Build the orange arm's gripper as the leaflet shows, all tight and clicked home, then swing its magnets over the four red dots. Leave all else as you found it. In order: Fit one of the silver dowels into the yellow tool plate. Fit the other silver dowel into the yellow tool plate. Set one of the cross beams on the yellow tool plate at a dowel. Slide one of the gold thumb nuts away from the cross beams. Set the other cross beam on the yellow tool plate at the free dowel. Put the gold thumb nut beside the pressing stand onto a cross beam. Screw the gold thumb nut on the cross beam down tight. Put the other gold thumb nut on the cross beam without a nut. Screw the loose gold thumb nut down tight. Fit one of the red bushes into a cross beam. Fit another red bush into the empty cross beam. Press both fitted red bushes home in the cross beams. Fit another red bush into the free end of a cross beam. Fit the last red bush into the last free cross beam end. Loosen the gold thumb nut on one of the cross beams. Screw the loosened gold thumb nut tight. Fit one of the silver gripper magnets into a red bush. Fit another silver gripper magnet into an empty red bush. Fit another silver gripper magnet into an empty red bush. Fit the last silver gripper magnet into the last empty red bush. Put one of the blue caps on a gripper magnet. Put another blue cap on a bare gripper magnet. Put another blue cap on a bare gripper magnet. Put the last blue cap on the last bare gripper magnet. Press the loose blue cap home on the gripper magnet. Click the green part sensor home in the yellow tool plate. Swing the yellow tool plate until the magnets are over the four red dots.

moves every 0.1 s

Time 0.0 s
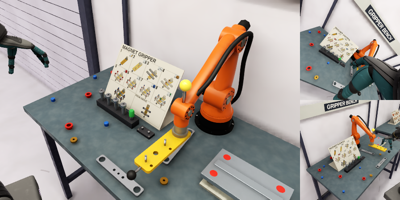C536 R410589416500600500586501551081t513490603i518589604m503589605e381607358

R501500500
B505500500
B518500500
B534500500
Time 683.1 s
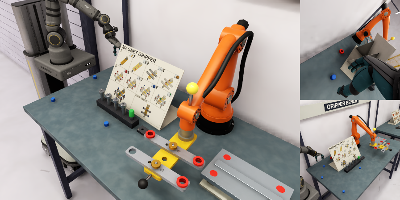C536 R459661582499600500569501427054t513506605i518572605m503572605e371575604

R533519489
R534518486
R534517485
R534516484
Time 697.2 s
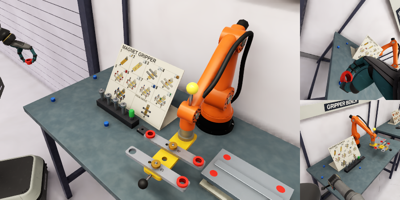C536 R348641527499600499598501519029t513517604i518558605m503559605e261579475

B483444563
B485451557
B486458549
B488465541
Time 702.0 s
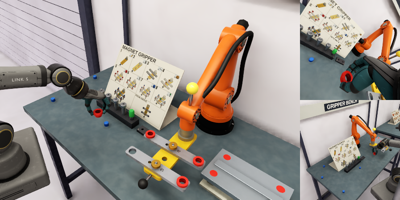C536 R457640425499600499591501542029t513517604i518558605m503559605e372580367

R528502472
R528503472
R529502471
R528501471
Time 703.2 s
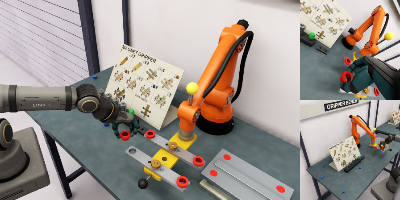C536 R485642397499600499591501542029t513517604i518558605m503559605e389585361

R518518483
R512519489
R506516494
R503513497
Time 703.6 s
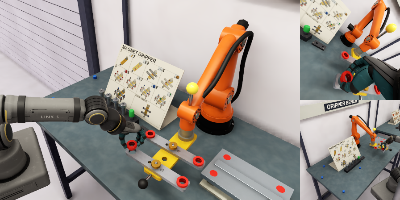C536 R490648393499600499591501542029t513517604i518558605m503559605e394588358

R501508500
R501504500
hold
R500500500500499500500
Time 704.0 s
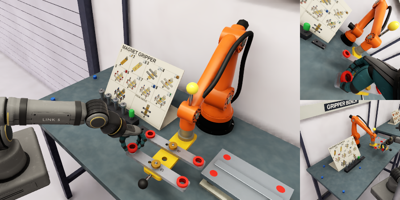C536 R490650392499600499591501542029t513517604i518558605m503559605e395588358

hold
hold
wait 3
R500501501
hold
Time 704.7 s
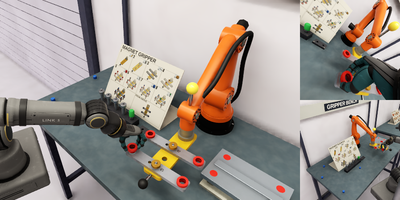C536 R490650392499600499590501543029t513517604i518558605m503559605e394588358

R500501500
hold
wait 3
R501501501
R502502501
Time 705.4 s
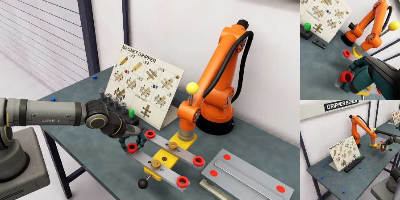C536 R490651392499600499590501543029t513517604i518558605m503559605e394588358

R502502500
hold
R501501499
hold
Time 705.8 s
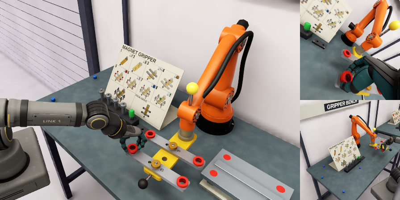C536 R490651392499600499590501543029t513517604i518558605m503559605e395589358

hold
hold
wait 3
R500501500
hold
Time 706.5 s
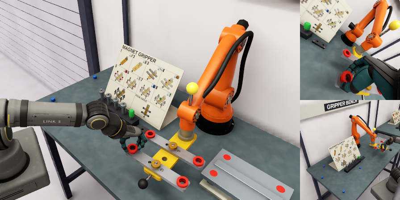C536 R490651392499600499590501543029t513517604i518558605m503559605e395589358

hold
R500501500
Rt500508499m500497500
hold
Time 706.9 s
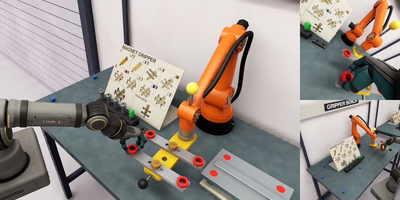C536 R490652392499600499590501543024t513520604i518556604m503557604e395589357

hold
Ri499495500m500496499
R501500501
hold
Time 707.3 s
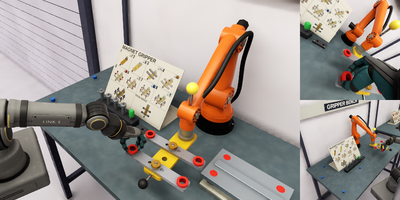C536 R490652392499600499590501543023t513521604i517556605m503557605e395589358

Rt500508498i500494499m501495499
hold
hold
Rt500504499i500498499m500498499
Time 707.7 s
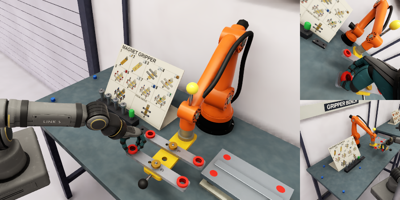C536 R490652392499600499590501543022t513520604i518555605m504556605e395589358

Rt500501500i500501500m499500500
Rt500499500m499501500
Rt500499500i500502500m500502500
Rt500498500i499503500m500503500
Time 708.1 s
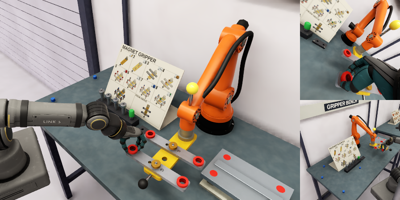C536 R490652392499600499590501543025t513519604i518556605m503557606e395589358

Rt500497500i499503500m500503500
Rt500493500i500509500m500508500
Rm500508500
hold
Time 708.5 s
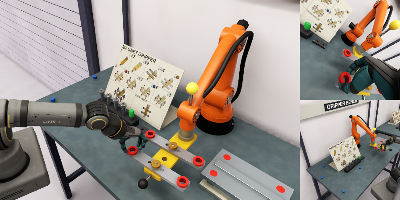C536 R490652392499600499590501543039t513513605i517564605m503565606e395589358

Ri500503500
Rt499499500
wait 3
R500498500
R500496500
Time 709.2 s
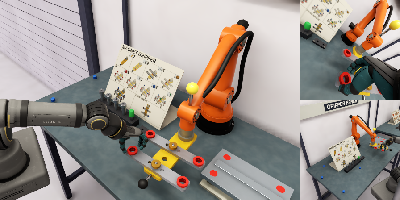C536 R490652392499600499590501543044t512511605i517567605m503568606e395589358

R500493500
R500491500
R500491500
R500493500
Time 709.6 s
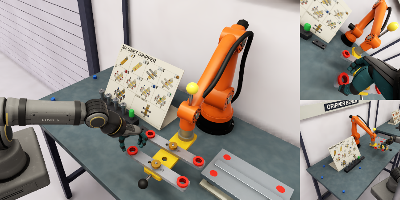C536 R490649392499600499590501543044t512511605i517567605m503568606e394588358

R500495500
hold
R500498501
hold
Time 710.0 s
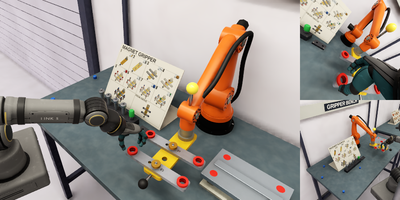C536 R490648392499600499590501543044t512511605i517567605m503568606e394588358

hold
hold
R500501500t500503500i500497500m501496500
Rt500509500i500492500m501491500
R500502500t500512500i500488500m500487500
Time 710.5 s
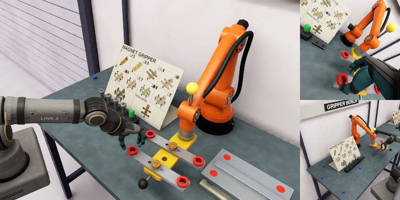C536 R490648392499600499590501543039t512513605i517565605m504564606e394588358

Rt500512500i500488500m500488500
R501502500t500507500i500494500m500494500
Rt500504500i500496500m500497500
R501502500t500501499i500498499m500498499
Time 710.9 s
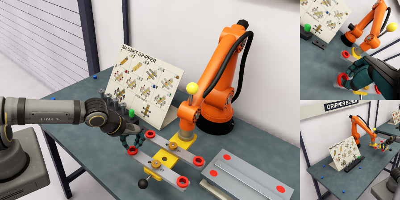C536 R490649392499600499590501543018t513524605i517554605m504554606e394588358

Rt501509497i500492498m500495498
R500502500t500502499i500498499m500499499
R500502501t501508498i500495499m500497499
R501503500t501512497i500493498m500497499
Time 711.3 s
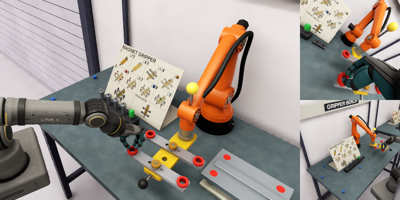C536 R490649392499600499590501543009t513529603i517549604m503551604e394588358

Rt501514495i500492497m500496498
R501502500t499494502i500505502m500503501
hold
Ri500507502
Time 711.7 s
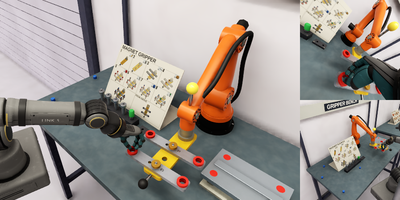C536 R490650392499600499590501543009t513529603i518551605m503552605e394588358

hold
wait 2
R500501501
R500502501
R500503501
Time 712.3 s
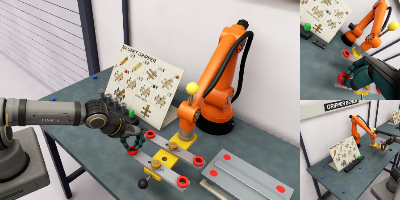C536 R490650392499600499590501543014t513526604i518553605m503553605e394588358

R501504500
R501505500
R501507500
R500509500
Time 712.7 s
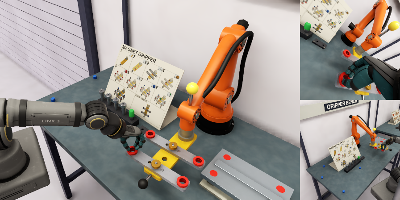C536 R490651392500600499590501543014t513526604i518553605m503552605e395588358

R500510500
R500511500
hold
R500511500
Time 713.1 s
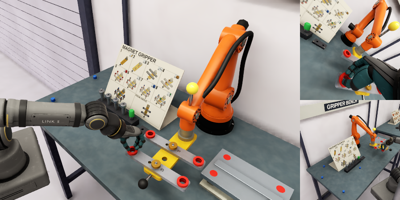C536 R490651392500600500590500543013t513526604i518552605m504552604e395588358

hold
Rt500502500i500499500
R500510499t501507499i500496499m500500501
Rt501511497i500493498m500498500
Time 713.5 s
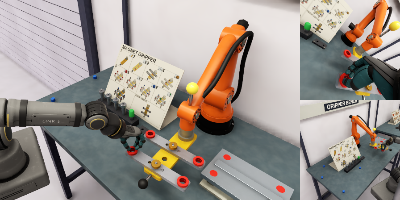C536 R490652392500600499590500543010t512529604i518552605m504551603e395588358

Rt501511497
Rt502507498
Rt500491503i500505502m500505504
hold
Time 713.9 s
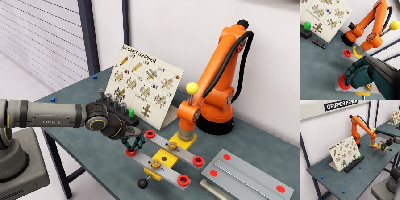C536 R490652392500600500590500543003t513533603i518549604m504548602e395589357

Ri500506502
hold
hold
R499501499
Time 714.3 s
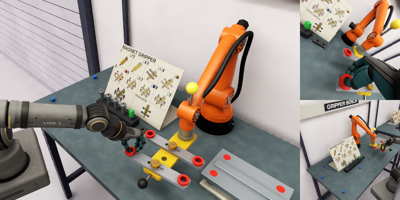C536 R490653392500600499590500543012t512528604i518553606m504553605e395589357

R499498499
R499495499
R500491499
R500487499
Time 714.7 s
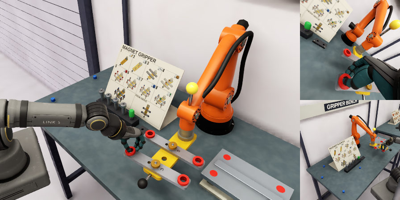C536 R490652392499600499590501543013t512528605i518553606m504553606e395589357

R499484500
R498484501
R497485503
R495486505
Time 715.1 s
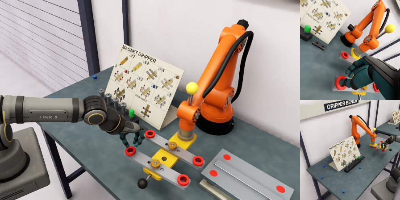C536 R489646392499600499590501543014t513526605i518553606m504553606e393588358

R494487506
R493486507
R493487507
R494489506
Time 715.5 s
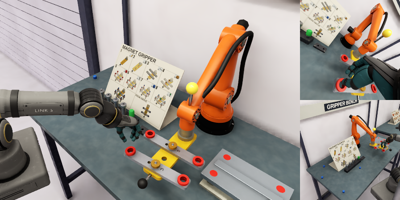C536 R487642394499600499591501543014t513526605i518553606m504553606e391586360

R495491505
R497494503
R498496502
R499498501
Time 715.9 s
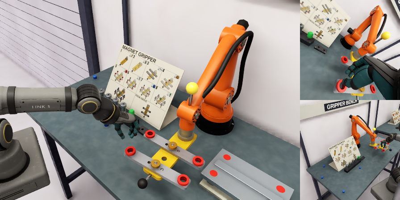C536 R485640395499600499591501543014t513526605i518553606m504553606e389585360

R500499501
hold
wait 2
R501503499500498500500t500498500i500502500m500502500
R502505497500494500500
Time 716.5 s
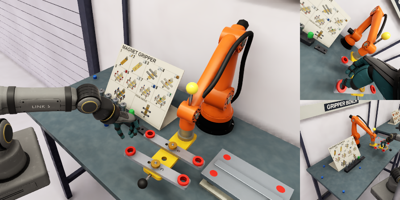C536 R485640395499600499590501544016t513525605i518554606m504554606e389585360

R504509494500490500500
R506512491500487500500
R507515490500485500500
R507515490500484500500
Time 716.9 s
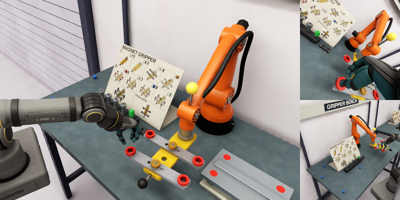C536 R487644392499600499583501556018t512524605i518555606m504555606e392590355

R506514493500487500500
R504512495500492500500
R502509498500496500500
R501506499
